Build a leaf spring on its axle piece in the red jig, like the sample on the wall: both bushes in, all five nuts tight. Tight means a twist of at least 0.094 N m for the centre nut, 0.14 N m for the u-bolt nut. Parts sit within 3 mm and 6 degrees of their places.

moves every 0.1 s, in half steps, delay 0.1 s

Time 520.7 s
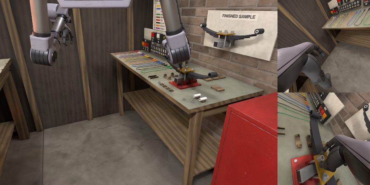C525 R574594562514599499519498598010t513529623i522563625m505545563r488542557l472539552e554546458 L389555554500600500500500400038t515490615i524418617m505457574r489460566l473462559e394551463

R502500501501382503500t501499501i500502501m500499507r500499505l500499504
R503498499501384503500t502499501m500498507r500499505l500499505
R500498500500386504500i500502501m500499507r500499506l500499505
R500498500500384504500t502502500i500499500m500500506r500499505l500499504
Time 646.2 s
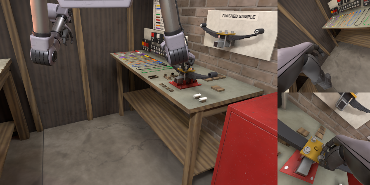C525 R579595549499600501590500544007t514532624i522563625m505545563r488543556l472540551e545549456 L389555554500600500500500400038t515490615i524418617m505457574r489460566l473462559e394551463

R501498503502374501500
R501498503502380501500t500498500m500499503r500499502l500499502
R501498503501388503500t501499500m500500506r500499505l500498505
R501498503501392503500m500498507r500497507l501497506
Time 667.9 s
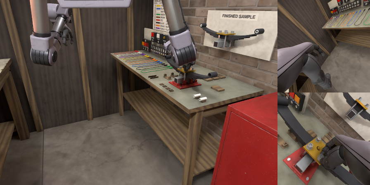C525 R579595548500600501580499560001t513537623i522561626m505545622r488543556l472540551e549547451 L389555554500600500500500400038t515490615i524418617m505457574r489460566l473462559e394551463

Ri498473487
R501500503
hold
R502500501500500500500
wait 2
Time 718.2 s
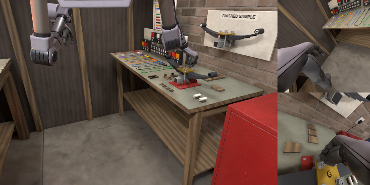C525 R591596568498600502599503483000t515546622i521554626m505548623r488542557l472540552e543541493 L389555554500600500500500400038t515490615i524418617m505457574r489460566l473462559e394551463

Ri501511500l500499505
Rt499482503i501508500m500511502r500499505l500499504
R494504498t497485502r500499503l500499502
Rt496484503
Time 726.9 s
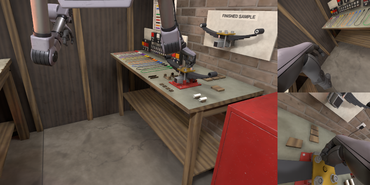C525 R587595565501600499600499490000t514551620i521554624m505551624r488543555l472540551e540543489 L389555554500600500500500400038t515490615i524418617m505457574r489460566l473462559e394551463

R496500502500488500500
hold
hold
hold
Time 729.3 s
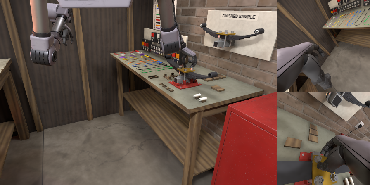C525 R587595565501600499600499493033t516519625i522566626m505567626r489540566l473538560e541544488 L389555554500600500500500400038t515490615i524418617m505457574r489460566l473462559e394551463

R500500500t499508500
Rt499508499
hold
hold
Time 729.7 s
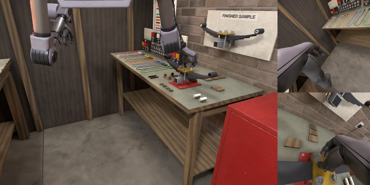C525 R587595565501600499600499493025t515526625i522566626m505567626r489540566l473538560e540544488 L389555554500600500500500400038t515490615i524418617m505457574r489460566l473462559e394551463

R498500503502476501500t500501500
R493502507501450503500
R494502506499432502500
R497502505500424500500
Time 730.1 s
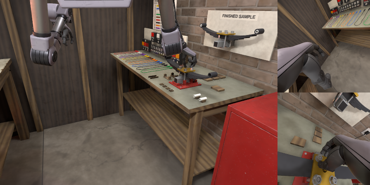C525 R586595566500600499598500522024t515527624i522566626m505567626r489540566l473538560e543546481 L389555554500600500500500400038t515490615i524418617m505457574r489460566l473462559e394551463

R500500504502422501500
R500502504502420501500
R498500506502420501500
R498500503499420502500
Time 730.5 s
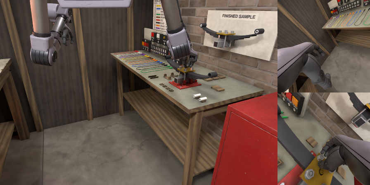C525 R586595567501600499575500566024t515527624i522566626m505567626r489540566l473538560e549546472 L389555554500600500500500400038t515490615i524418617m505457574r489460566l473462559e394551463

R499500502499420502500
R500498504502420501500
R500498504501420503500
R500498504501420503500
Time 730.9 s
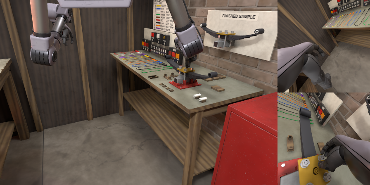C525 R585595568501600499521501598024t515527624i522566626m505567626r489540566l473538560e563541465 L389555554500600500500500400038t515490615i524418617m505457574r489460566l473462559e394551463

R500498504501420503500
R500498504501422503500
R500498504501434503500
R500498504501448503500t500502500i500498500m500498500
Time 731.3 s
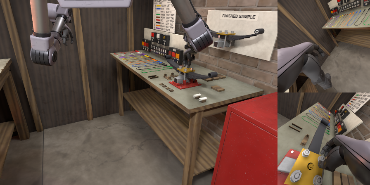C525 R585595569501600499468501595025t515527625i522566626m505567626r489540566l473538560e571534470 L389555555500600500500500400038t515490615i524418617m505457574r489460566l473462559e394551463

R499500502501472503500t500501500i499494500m500494500
hold
R500500500500498500500i499494500m500494500
Ri499494500m500494500
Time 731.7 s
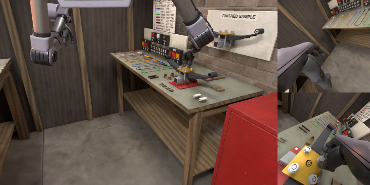C525 R585595569500600500457500590020t515526625i522560626m505561626r489540566l473538560e573533473 L389555554500600500500500400038t515490615i524418617m505457574r489460566l473462559e394551463

Ri499494500m500494500
Ri499493499m500494499
Ri500498499m500494499
Rt500511498i500495498m500497498
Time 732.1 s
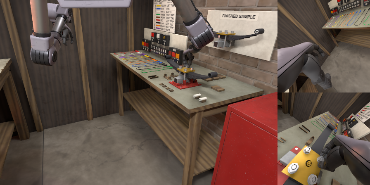C525 R585595569500600500456500590015t515525625i521556626m505553625r489540566l473538560e572533473 L389555554500600500500500400038t515490615i524418617m505457574r489460566l473462559e394551463

Rt502524493i499489496m500493496r500500497l500500498
Rt503534487i499483493m500489493
Rt503527490i499485494m500491495r500500497l500500497
Rt503529489i499484493m500489494r500500497
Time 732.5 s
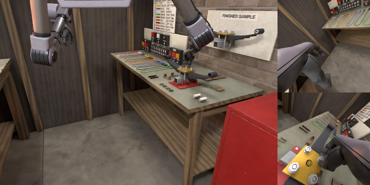C525 R585595569500600499457501590011t515529624i521556626m505553624r489540563l473538557e573533473 L389555554500600500500500400038t515490615i524418617m505457574r489460566l473462559e394551463

R501498503t503532487i499482492m500488493l500500498
Rt504535485i498480491m500486492r500500497l500500498
Rr500500497l500500498
Rl500500498
R501498503500502500500r500501497l500501498
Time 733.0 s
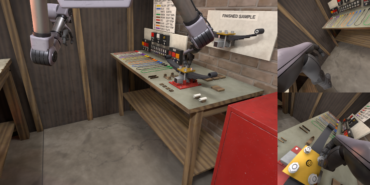C525 R585595569500600499457501590010t515529624i521556626m505552624r489540560l473538555e573533473 L389555554500600500500500400038t515490615i524418617m505457574r489460566l473462559e394551463

R502498501500512500500
R503498502500524500500l500501498
R503498502500532500500r500501499l500501498
R503500502500532500500
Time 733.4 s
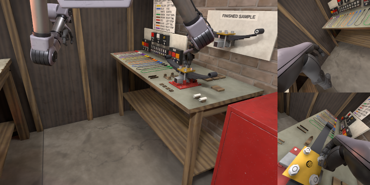C525 R585595569500600499467500594010t515529624i521555626m505553625r488541557l473539552e572534470 L389555554500600500500500400038t515490615i524418617m505457574r489460566l473462559e394551463

R503498502500532500500
R502498501500532500500
R499500502500534500500i498479490m500492495r500501499l500501499
R499500502500534500500
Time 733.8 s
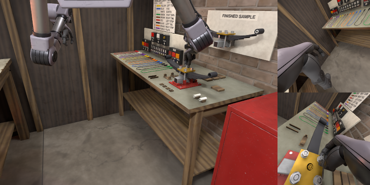C525 R586595569499600499487500599007t514530624i521556626m505548623r488542556l472540551e570536468 L389555554500600500500500400038t515490615i524418617m505457574r489460566l473462559e394551463

R497500501500532500500
R497500501500532500500
R498500499500532500500
R498500499500532500500t509533485
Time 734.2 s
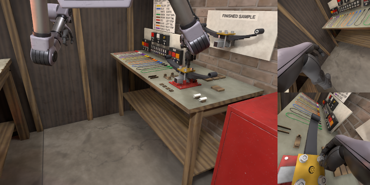C525 R586595569499600500513500599007t511531624i521555625m505549623r488543555l472541550e565540466 L389555554500600500500500400038t515490615i524418617m505457574r489460566l473462559e394551463

R497500498498532499500
R496500500498534499500
R496498500500534500500t512532486
R497498498500532500500
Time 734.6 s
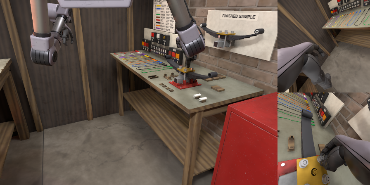C525 R586595569500600500536500593006t510532623i521555625m505551623r488543555l472541550e560542466 L389555554500600500500500400038t515490615i524418617m505457574r489460566l473462559e394551463

R497498498499532502500
R494500498499532502500t514532486m500489494
R494500498500526500500
R493500500498518499500
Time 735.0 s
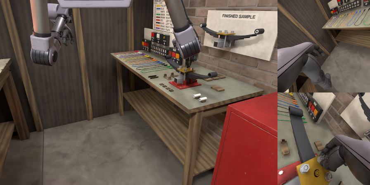C525 R586595568500600500555500584006t510532623i521555626m505551624r488543555l472541550e556544467 L389555555500600500500500400038t515490615i524418617m505457574r489460566l473462559e394551463

R493500500497514501500t515532486i498479490m500488493
R493500500499512502500
R497500501500498500500t516532485
hold
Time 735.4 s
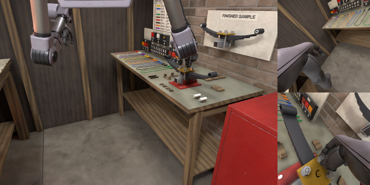C525 R586595568500600500562500579006t510532623i521555626m505551624r488543555l472541550e554545468 L389555554500600500500500400038t515490615i524418617m505457574r489460566l473462559e394551463

R497500501t516532485m500490494
hold
Rt512531486i498476489
R499500502500500500500
hold
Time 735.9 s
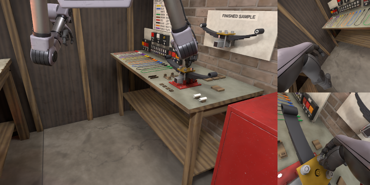C525 R587595568501600500559500581002t515532623i521557626m505542618r488543555l472541550e555544468 L389555554500600500500500400038t515490615i524418617m505457574r489460566l473462559e394551463

hold
hold
R499500502500500500500
hold
hold
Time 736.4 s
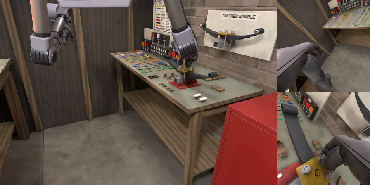C525 R587595567501600500559499581002t516532624i521557626m505541618r488543555l472541550e555544467 L389555554500600500500500400038t515490615i524418617m505457574r489460566l473462559e394551463

R499500502
hold
Rt505516495i499487495
Rt499500500i500499500
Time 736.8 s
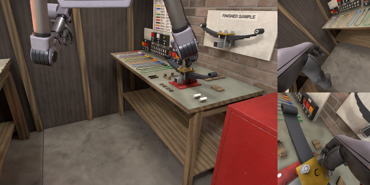C525 R587595567501600500559499581002t517532624i521558626m505540617r488543555l472541550e555544467 L389555554500600500500500400038t515490615i524418617m505457574r489460566l473462559e394551463

Rt499499500i500501500m500501500
hold
Rt501500499i500501499m500502500
Ri500501500m500502501
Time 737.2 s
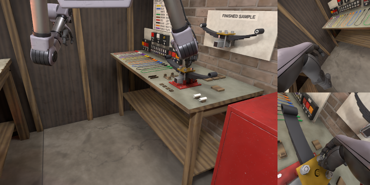C525 R587595568501600500559499581006t515529624i522559626m505542617r488543555l472541550e555544467 L389555554500600500500500400038t515490615i524418617m505457574r489460566l473462559e394551463

Rt501496499i500505499m500506501r500500501
Rt500493500i501509499m500515504r500498505l500499504
Rt500493501i501507499m500524507r500499505
Rt499498501i500504500m500528508r500499505l500499504
Rt499502501m500516505r500499505l500499504
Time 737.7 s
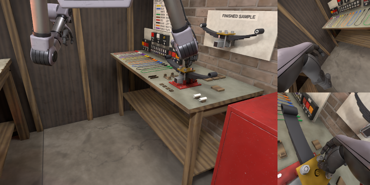C525 R587595568501600500559499581026t516523624i522567625m505560623r488542560l472540554e555544467 L389555554500600500500500400038t515490615i524418617m505457574r489460566l473462559e394551463

Rt499504500i500499500m500503501r500499505l500499504
Rm500496500r500499504l500499504
Rt500502500l500499503
hold
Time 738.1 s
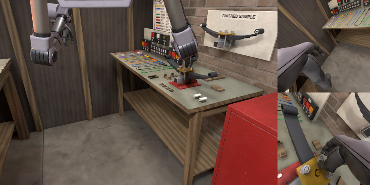C525 R587595568501600500559499581026t515526624i522567625m505567625r489540565l473538559e555544468 L389555554500600500500500400038t515490615i524418617m505457574r489460566l473462559e394551463

hold
hold
R498500503499474502500
R497500505499446502500
R500498504500426500500
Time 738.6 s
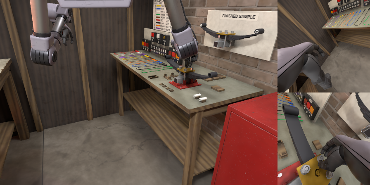C525 R586595568500600500554500584025t515527624i522567625m505566625r489540566l473538560e556544467 L389555554500600500500500400038t515490615i524418617m505457574r489460566l473462559e394551463

R499500502500420500500
R499498502501416503500
R501496503501416503500
R501496503501428503500
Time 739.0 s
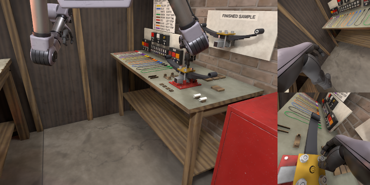C525 R586595569500600499494501600025t515527624i522567625m505566625r489540566l473538560e569536468 L389555554500600500500500400038t515490615i524418617m505457574r489460566l473462559e394551463

R498496503501442503500t500501500i500498500m500499500
R496498502501464503500t500505500i500495500m500496500
R499498502
R500500500500498500500t500500499i500495500m500496500
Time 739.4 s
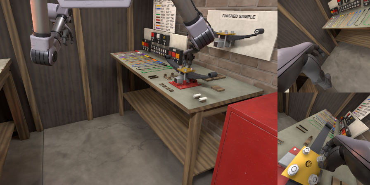C525 R586594569500600500461500592023t515527625i522565625m505565625r489540566l473538560e573533472 L389555555500600500500500400038t515490615i524418617m505457574r489460566l473462559e394551463

Rt500499500i499495500m500495500
Ri500495500
Ri499494500m500495500
Ri499494500m500495500
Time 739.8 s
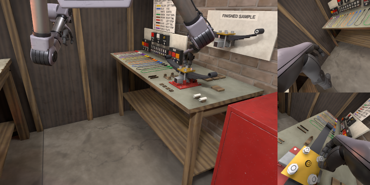C525 R586594569500600500460500592017t515527625i521558626m505559625r489540566l473538560e573533472 L389555554500600500500500400038t515490615i524418617m505457574r489460566l473462559e394551463

Ri499494500m500495500
Ri500499499m500495500
Rt501504499i500497499m500499500
Rt502517495i499490496m500496497r500500499l500500499
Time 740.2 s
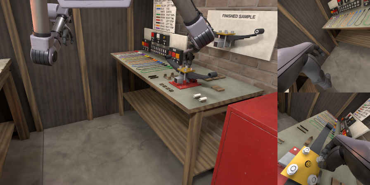C525 R586594569500600500460500592013t514526625i521555626m505553625r489540566l473538560e573533472 L389555555500600500500500400038t515490615i524418617m505457574r489460566l473462559e394551463

Rt503529490i499483494m500491494r500500497l500500497
Rt504536484i498478490m500486491
Rt504528490i498481492m500493496r500500497
R500500500500502500500t504524491i499482492m500495497r500500497l500500498
